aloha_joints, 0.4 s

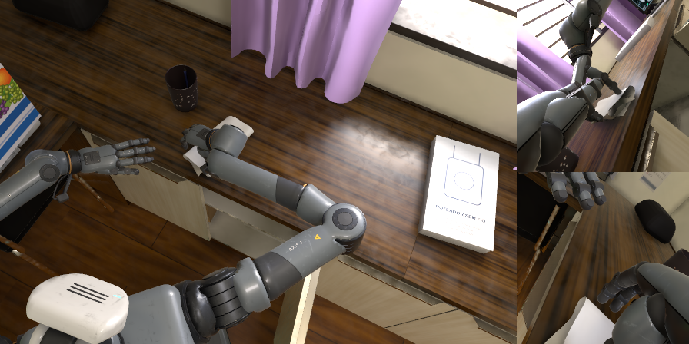R joints 19 91 -30 127 72 -40 19, 538 -276 805, 6 3 -100, 86 50 7, 72, tips 17 3 124, 28 91 125, 6 91 125, -17 91 121. L joints 65 52 -65 104 120 -33 -59, 549 -66 817, 17 -45 -87, 12 89 -44, 28, tips 58 -103 74, 33 -142 96, 6 -153 101, -22 -144 97. Torso joints 492. Camera -48 -201 1883, 39 -19 -90, -33 -94 5
[1.135, 0.904, -1.136, 1.811, 2.088, -0.570, -1.022, 0.29, 0.058, -0.103, 0.074, 0.033, -0.142, 0.096, 0.006, -0.153, 0.101, -0.022, -0.144, 0.097, 0.340, 1.590, -0.517, 2.210, 1.258, -0.707, 0.329, 0.75, 0.017, 0.003, 0.124, 0.028, 0.091, 0.125, 0.006, 0.091, 0.125, -0.017, 0.091, 0.121, 0.492]

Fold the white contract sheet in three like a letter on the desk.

[1.136, 0.904, -1.137, 1.812, 2.088, -0.569, -1.021, 0.29, 0.058, -0.103, 0.073, 0.033, -0.142, 0.096, 0.006, -0.153, 0.102, -0.022, -0.144, 0.097, 0.431, 1.569, -0.520, 2.194, 1.338, -0.841, 0.304, 0.76, 0.017, 0.002, 0.124, 0.027, 0.090, 0.125, 0.006, 0.092, 0.125, -0.016, 0.092, 0.121, 0.492]
